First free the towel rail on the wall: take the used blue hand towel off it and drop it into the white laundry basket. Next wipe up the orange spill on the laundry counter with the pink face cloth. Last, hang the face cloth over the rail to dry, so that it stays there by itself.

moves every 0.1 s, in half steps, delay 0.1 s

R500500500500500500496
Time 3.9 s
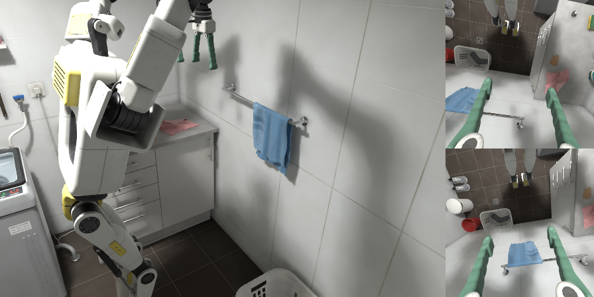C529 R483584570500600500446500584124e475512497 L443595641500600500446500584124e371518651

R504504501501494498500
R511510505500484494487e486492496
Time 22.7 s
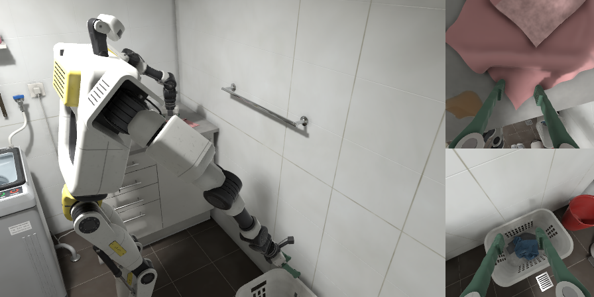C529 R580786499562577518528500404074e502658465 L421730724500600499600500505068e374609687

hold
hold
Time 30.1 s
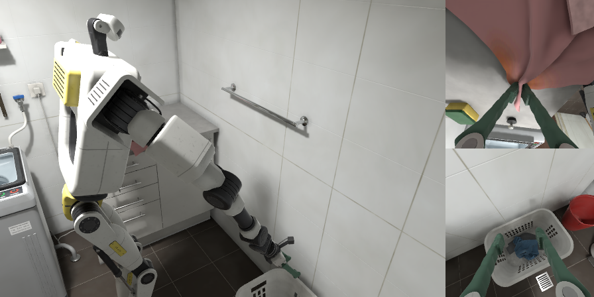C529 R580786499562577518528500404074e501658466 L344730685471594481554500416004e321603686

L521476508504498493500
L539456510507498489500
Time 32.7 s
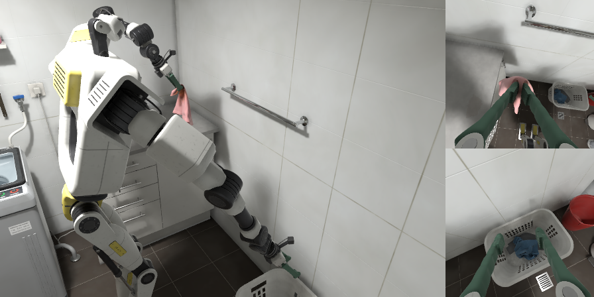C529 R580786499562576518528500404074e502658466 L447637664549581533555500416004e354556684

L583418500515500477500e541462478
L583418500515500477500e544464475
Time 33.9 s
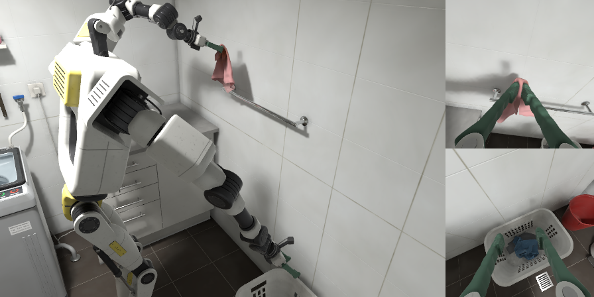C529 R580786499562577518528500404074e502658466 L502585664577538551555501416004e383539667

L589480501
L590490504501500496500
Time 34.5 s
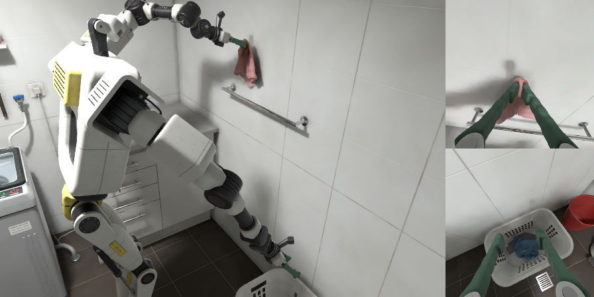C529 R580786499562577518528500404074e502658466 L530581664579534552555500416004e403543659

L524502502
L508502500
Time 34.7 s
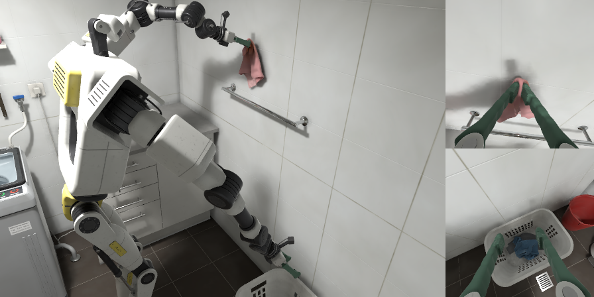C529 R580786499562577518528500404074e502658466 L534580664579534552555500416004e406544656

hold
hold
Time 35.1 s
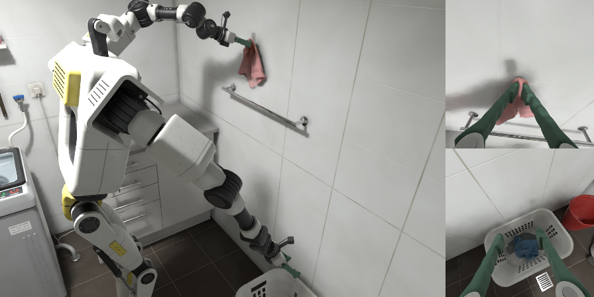C529 R580786499562577518528500404074e502658466 L534580664579534551554500416004e407545656

hold
hold
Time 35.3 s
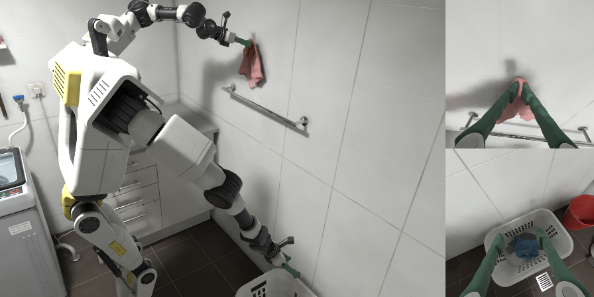C529 R580786499562577518528500404074e502658466 L534580664579534551554500416004e407545656

hold
hold
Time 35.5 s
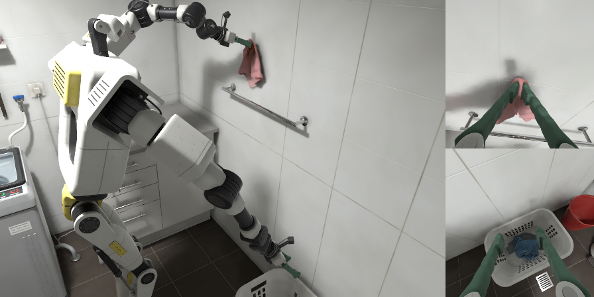C529 R580786499562577518528500404074e502658466 L534580664579534551554500416004e407545656

hold
L500512500
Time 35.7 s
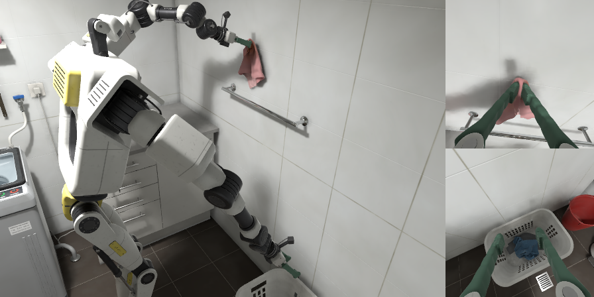C529 R580786499562577518528500404074e502658466 L534580664579534551554500416004e407545656

L500526500
L499546502e506514510
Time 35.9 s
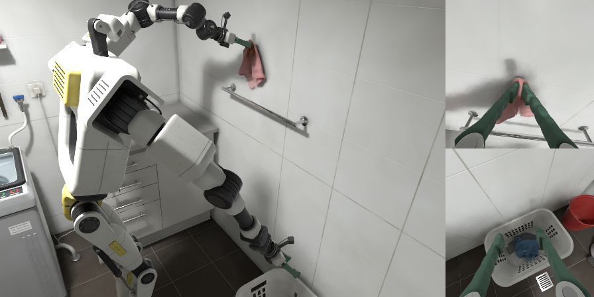C529 R580786499562577518528500404074e502658466 L534582664579534551554500416004e407545656

L500564500e508524508
L502582501e512534516
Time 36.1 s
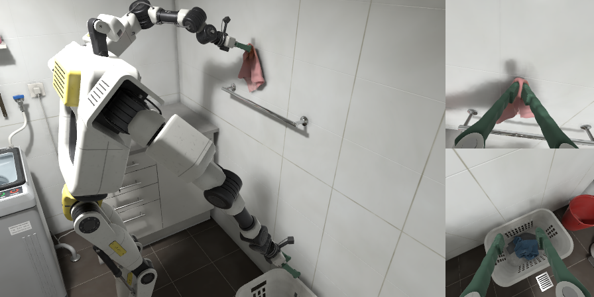C529 R580786499562577518528500404074e502658466 L534588664579534551555500416004e408547657

L502592501e515538514
L500596500
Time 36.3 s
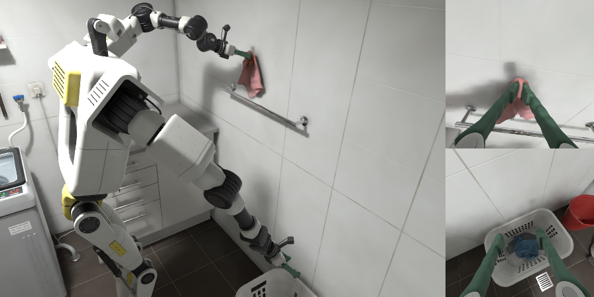C529 R580786499562577518528500404074e502658466 L535597664579534551555500416004e409550658

L499598498
L498598499
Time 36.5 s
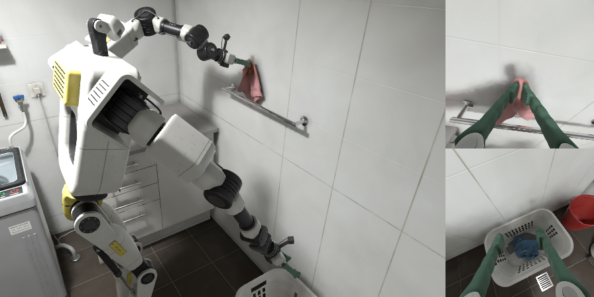C529 R580786499562577518528500404074e502658466 L534608664579534552555500416004e411555660

L498594499
L491588495500502500500e511536507
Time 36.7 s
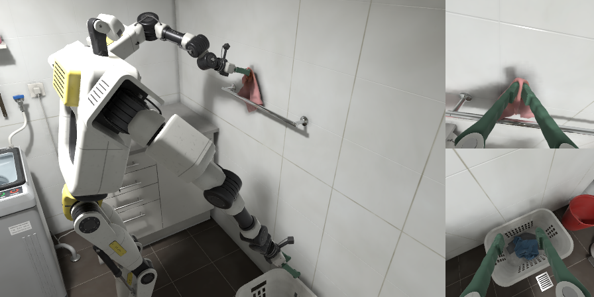C529 R580786499562577518528500404074e502658466 L534618664579534552555500416004e413561661

L480582488
L468572481499502502500
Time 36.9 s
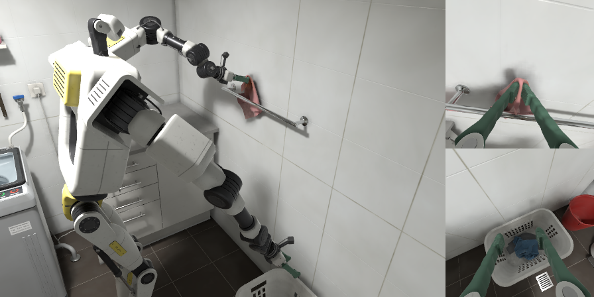C529 R580786499562577518528500404074e502658466 L533628663579534551554500416004e414565662

L458568478497500505500
L455566475491500512500
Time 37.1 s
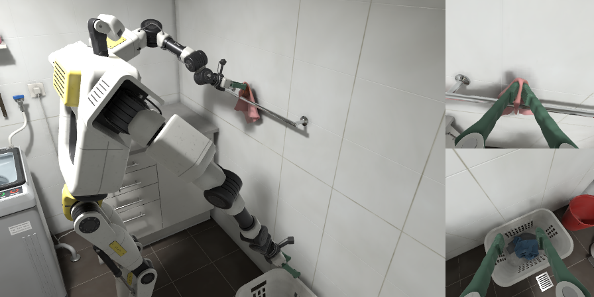C529 R580786499562577518528500404074e502658466 L529636661579535551554501416004e415569663

L455570473488500520500
L465570478485500523500e504516501
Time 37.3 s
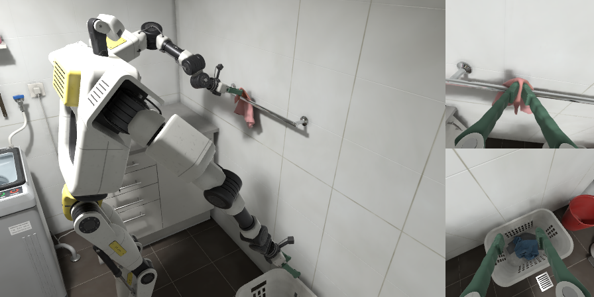C529 R580786499562577518528500404074e502658466 L524643658577541549554500416004e414572664

L475572485485500523500e507516498
L493570496489500518500
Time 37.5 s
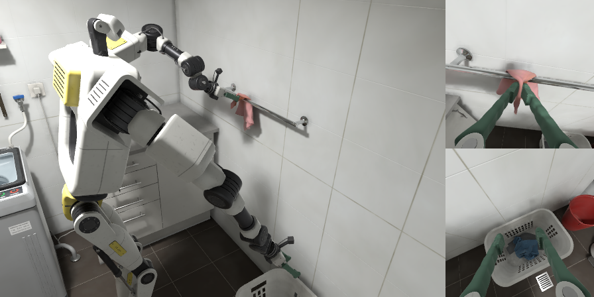C529 R580786499562577518528500404074e502658466 L521651656573549547554500416004e415574665

L505566503492500512500
L516554510
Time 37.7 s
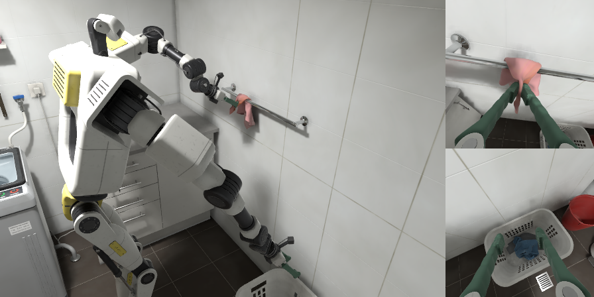C529 R580786499562577518528500404074e502658466 L520659656570556545554500416004e416577664

L522544512
L518532511500500500500
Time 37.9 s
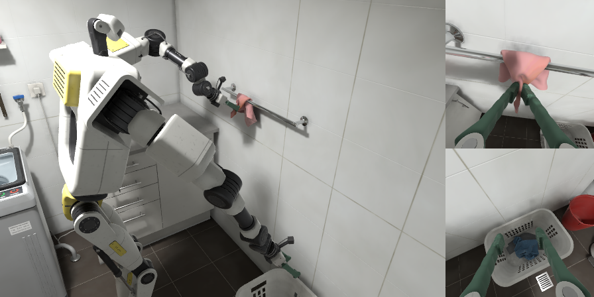C529 R580786499562577518528500404074e502658466 L522664657569557545554500416004e417580664

L509520506
L503508503
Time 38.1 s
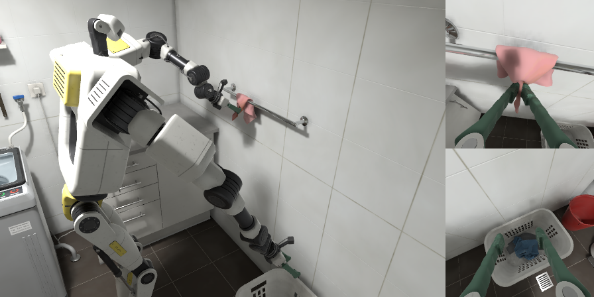C529 R580786499562577518528500404074e502658466 L524667658569557545554501416004e418583663

hold
hold
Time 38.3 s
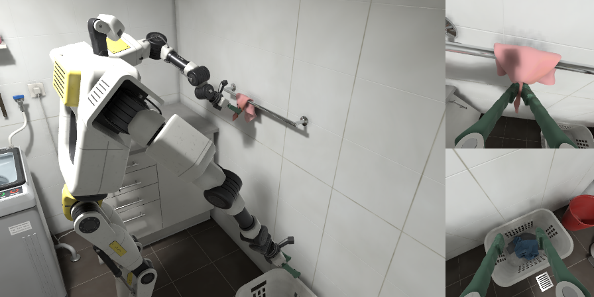C529 R580786499562577518528500404074e502658466 L524668658569557545554500416004e418584663

hold
hold
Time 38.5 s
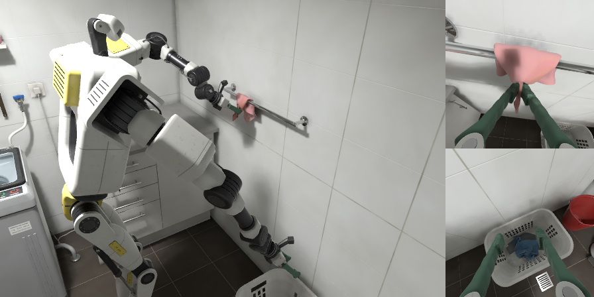C529 R580786499562577518528500404074e502658466 L524668658569557545554500416004e418584663

hold
hold
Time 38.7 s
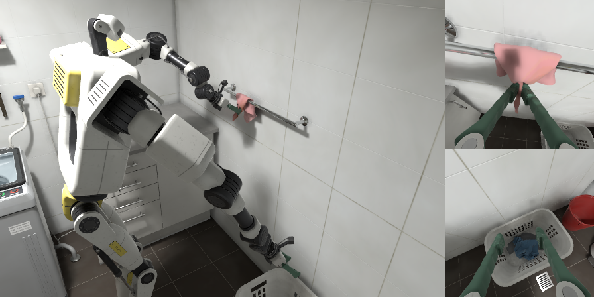C529 R580786499562577518528500404074e502658466 L524668658569557545554500416004e418584663

hold
hold
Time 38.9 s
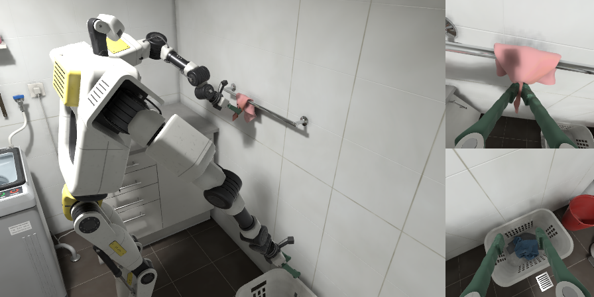C529 R580786499562577518528500404074e502658466 L524668658569557545554500416004e418584663

L499506498
L495512497
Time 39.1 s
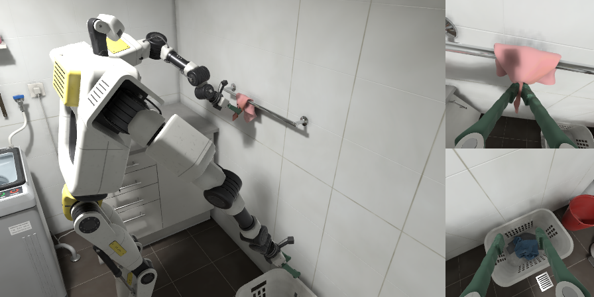C529 R580786499562577518528500404074e502658466 L524668658569557545554500416004e418584663

L491514495
L493512496
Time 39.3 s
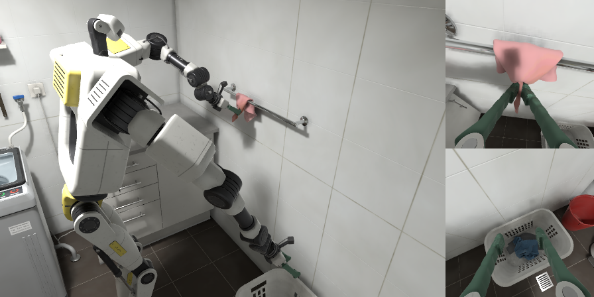C529 R580786499562577518528500404074e502658466 L523670658569557545554500416004e418584663

L497508497
L499504498498500499540
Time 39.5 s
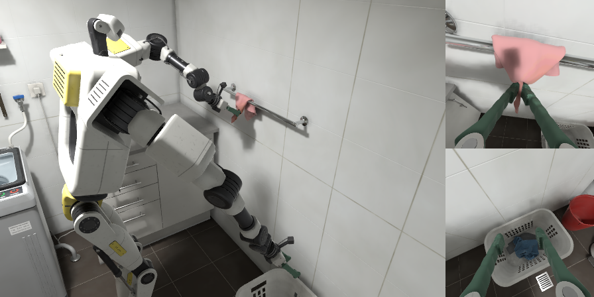C529 R580786499562577518528500404074e502658466 L523671657569557545554500416004e418585664

L500500500500500500540
L500498500501502502540
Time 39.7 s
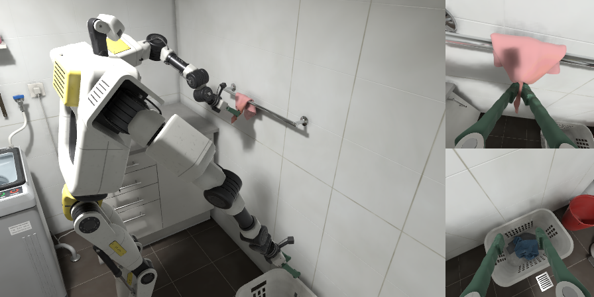C529 R580786499562577518528500404074e502658466 L523671657569557544554500416008e418585664

L500500500501502502537
L500500500502502501500
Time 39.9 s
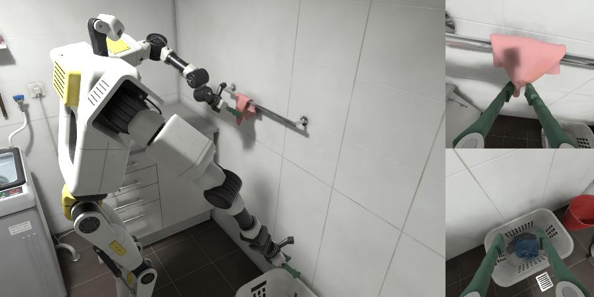C529 R580786499562577518528500404074e502658466 L523671657569557544554501416032e418585664

L495502497e503494497
L486500492500500500504
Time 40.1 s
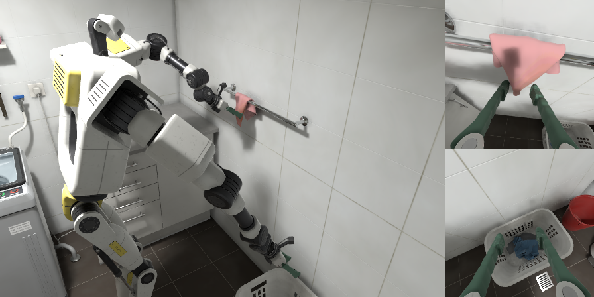C529 R580786499562577518528500404074e502658466 L522671657569557544553502415049e418585664

L470500481
L454498471500500500509
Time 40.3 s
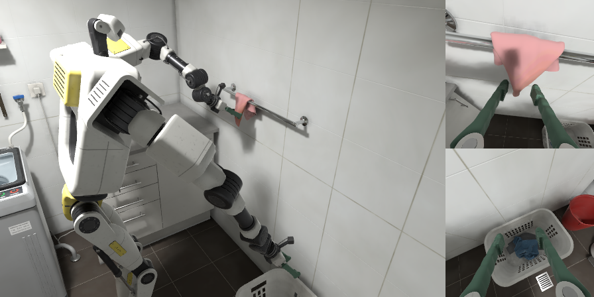C529 R580786499562577518528500404074e502658466 L520671656569557544553501415053e418584663

L438494460
L426490453500500500511e498496499
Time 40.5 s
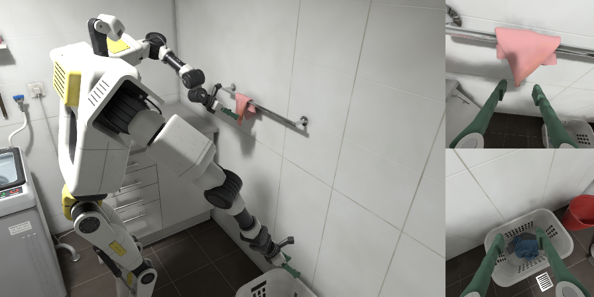C529 R580786499562577518528500404074e502658466 L515671652569557544553501415062e417584665

L422486450e507492489
L428486452501498502505e520492480
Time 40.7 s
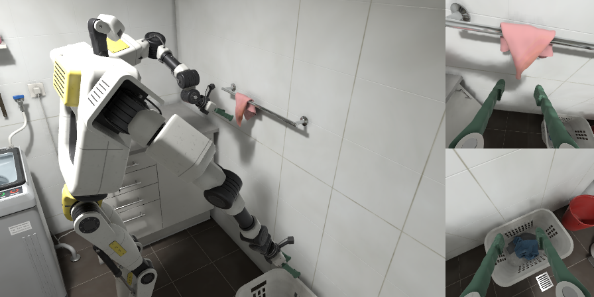C529 R580786499562577518528500404074e502658466 L506669647570557544552501415071e416583665

L446488463e527480470
L466492478502498501500e527468468
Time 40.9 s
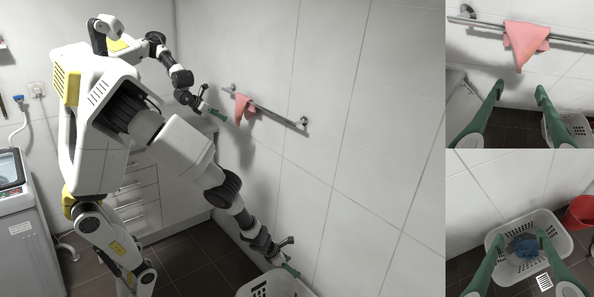C529 R580786499562577518528500404074e502658466 L499668642569557543552501415074e417583664

L484496491e519476476
Le509492488
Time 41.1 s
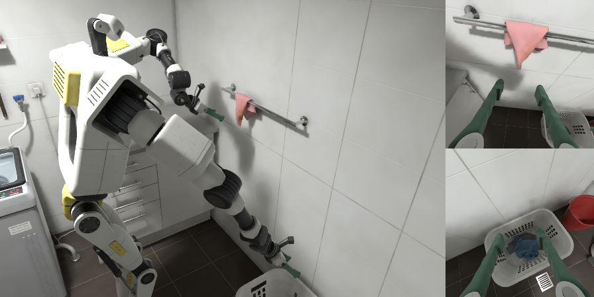C529 R580786499562577518528500404074e502658466 L495667640569557544552502415074e420579661

hold
hold
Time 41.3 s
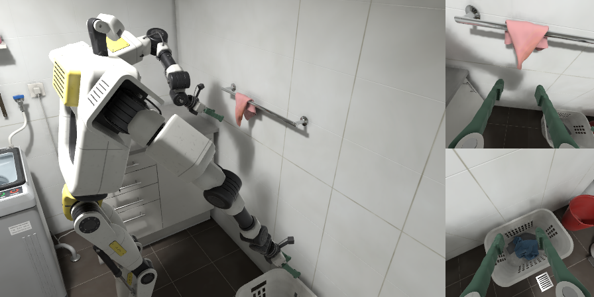C529 R580786499562577518528500404074e502658466 L495667640569557544553502415074e421578660

L500502500
hold
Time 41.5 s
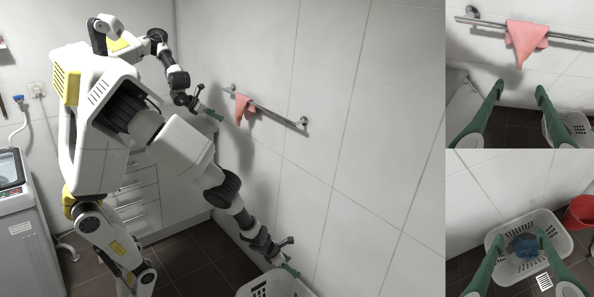C529 R580786499562577518528500404074e501658466 L495667640569557545553502415074e421578659

hold
hold
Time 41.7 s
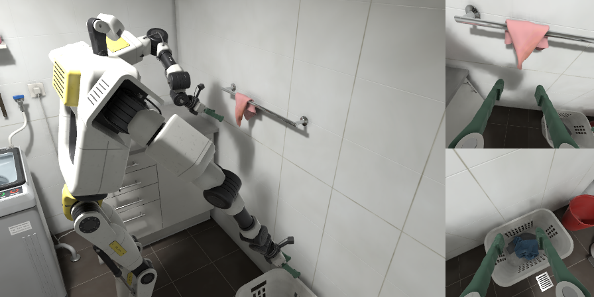C529 R580786499562577518528500404074e502658466 L495667640569557545553502415074e421578659

hold
hold
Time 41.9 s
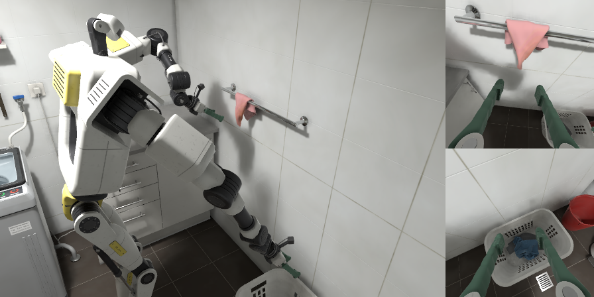C529 R580786499562577518528500404074e502658466 L495667640569557545553502415074e421578659

hold
hold
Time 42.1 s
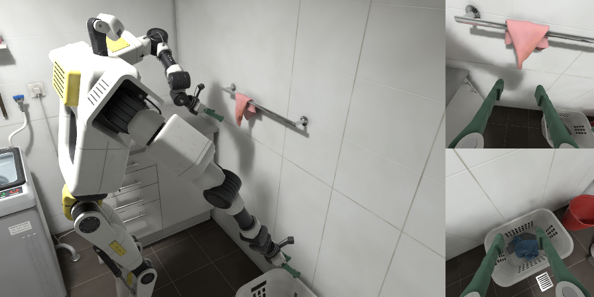C529 R580786499562577518528500404074e502658466 L495667640569557545553502415074e421578659

hold
hold
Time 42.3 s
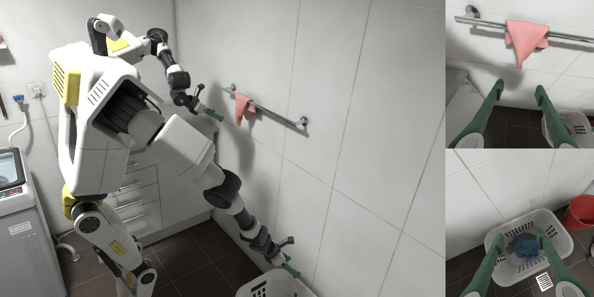C529 R580786499562577518528500404074e502658466 L495667640569557545553502415074e421578659

hold
hold
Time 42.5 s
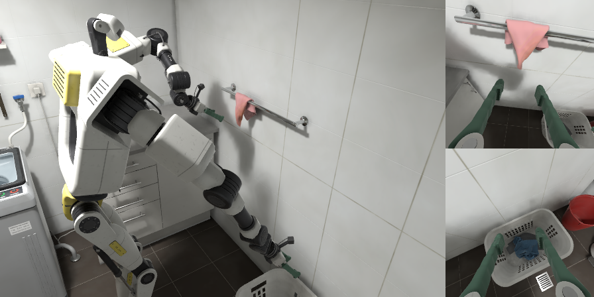C529 R580786499562577518528500404074e502658466 L495667640569557545553502415074e421578659

hold
hold
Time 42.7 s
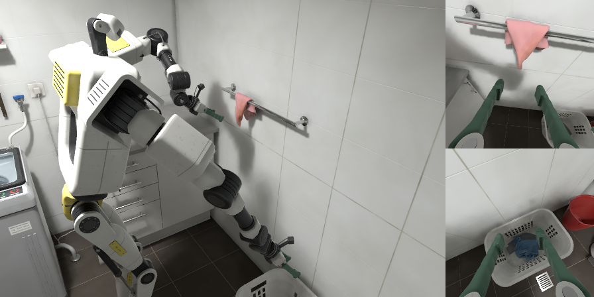C529 R580786499562577518528500404074e502658466 L495667640569557545553502415074e421578659

hold
hold
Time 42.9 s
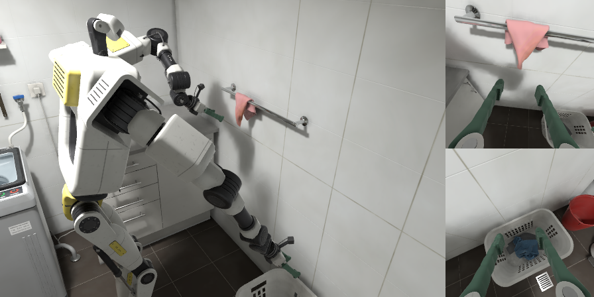C529 R580786499562577518528500404074e502658466 L495667640569557545553502415074e421578659

done
